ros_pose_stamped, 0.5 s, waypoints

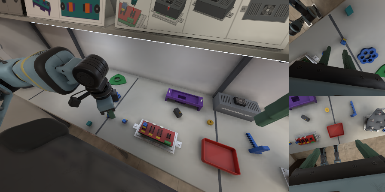R 383 -200 259, 0 0 -100, 0 -100 0, 110. L 370 250 59, 0 0 -100, 71 70 0, 36. Base. Head 23 49. Camera 218 31 421, 61 26 -75, 39 -92 0
right_pose: {position: {x: 0.3827, y: -0.2000, z: 0.2586}, orientation: {x: -1.000, y: 0.000, z: 0.000, w: 0.000}}
right_gripper: {position: 0.1100}
left_pose: {position: {x: 0.3704, y: 0.2501, z: 0.0589}, orientation: {x: -0.385, y: -0.923, z: 0.002, w: 0.000}}
left_gripper: {position: 0.0358}
base: {forward: 0.0000, left: 0.0000, turn_left: 0.000}
head: {pan: 0.398, tilt: 0.848}

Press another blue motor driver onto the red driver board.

right_pose: {position: {x: 0.3830, y: -0.2004, z: 0.2584}, orientation: {x: -1.000, y: 0.000, z: 0.000, w: 0.000}}
left_pose: {position: {x: 0.3688, y: 0.2761, z: 0.0490}, orientation: {x: -0.448, y: -0.894, z: 0.001, w: 0.003}}
base: {forward: 0.0000, left: 0.0002, turn_left: 0.000}
